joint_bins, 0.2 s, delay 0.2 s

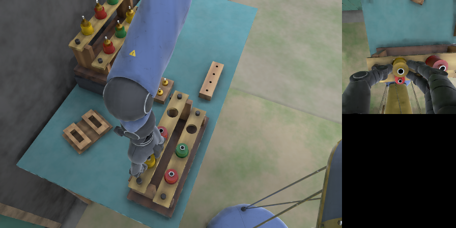R joints 96 16 -115 115 -68 -4 -80, 595 13 200, 0 -4 -100, -5 -100 4, 31, tips 0 -26 176, 15 28 178, -15 27 178. Torso joints 890. Base. Camera 425 231 944, 20 -46 -86, -90 -43 2

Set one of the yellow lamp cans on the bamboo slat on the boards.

128 128 128 128 128 128 128 89 128 119 128 128 134 128 128 135 128 128 128 128 128
